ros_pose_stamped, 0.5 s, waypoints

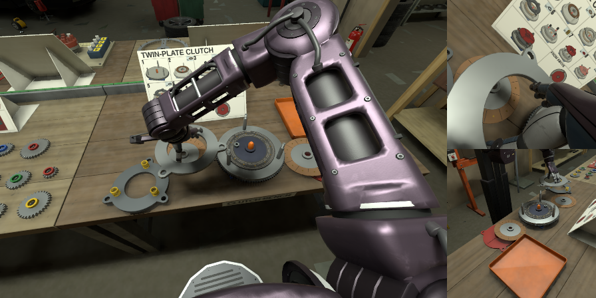R 465 14 998, -22 -9 -97, 96 -21 -20, 81, tips 33 8 105, 22 114 89, 4 116 97, -13 109 95, -32 103 71. Base. Head -13 52. Camera 126 -18 1431, 60 -14 -79, -23 -97 0
pose: {position: {x: 0.4650, y: 0.0138, z: 0.9975}, orientation: {x: -0.771, y: -0.626, z: 0.114, w: 0.036}}
gripper: {position: 0.0806}
thumb: {thumb_x: 0.0327, thumb_y: 0.0079, thumb_z: 0.1051}
index: {index_x: 0.0225, index_y: 0.1136, index_z: 0.0892}
middle: {middle_x: 0.0044, middle_y: 0.1157, middle_z: 0.0973}
ring: {ring_x: -0.0128, ring_y: 0.1086, ring_z: 0.0948}
little: {little_x: -0.0321, little_y: 0.1031, little_z: 0.0712}
base: {forward: 0.0000, left: 0.0000, turn_left: 0.000}
head: {pan: -0.231, tilt: 0.907}

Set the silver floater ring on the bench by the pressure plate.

pose: {position: {x: 0.4643, y: 0.0196, z: 1.0016}, orientation: {x: -0.770, y: -0.627, z: 0.112, w: 0.033}}
thumb: {thumb_x: 0.0383, thumb_y: -0.0237, thumb_z: 0.0939}
index: {index_x: 0.0225, index_y: 0.1163, index_z: 0.0861}
middle: {middle_x: 0.0031, middle_y: 0.1287, middle_z: 0.0852}
ring: {ring_x: -0.0197, ring_y: 0.1200, ring_z: 0.0840}
little: {little_x: -0.0320, little_y: 0.1032, little_z: 0.0712}
